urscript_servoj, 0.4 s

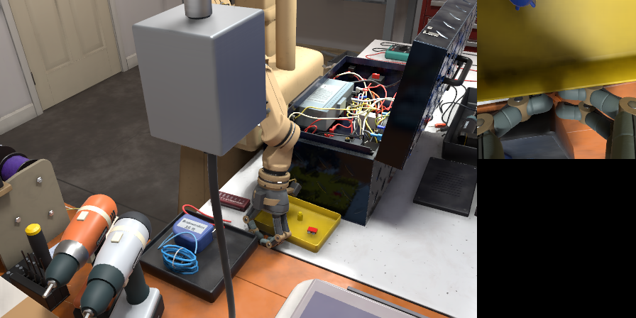R joints -50 86 37 -34 54 -32, 402 327 3, 32 -1 -95, 16 99 5, 2, tips 0 -10 108, 10 8 109, -10 5 108. Torso joints 445. Camera 991 669 647, -70 -46 -54, -52 85 -5
servoj([-0.8790, 1.5095, 0.6410, -0.5969, 0.9492, -0.5589])
rq_move(249)
set_thumb([0.000, -0.010, 0.108])
set_index([0.010, 0.008, 0.109])
set_middle([-0.010, 0.005, 0.108])
set_torso([0.445])

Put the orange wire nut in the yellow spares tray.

servoj([-0.8789, 1.4794, 0.6721, -0.5970, 0.9477, -0.5579])
rq_move(255)
set_thumb([0.000, -0.007, 0.106])
set_index([0.010, 0.005, 0.108])
set_middle([-0.010, 0.005, 0.109])
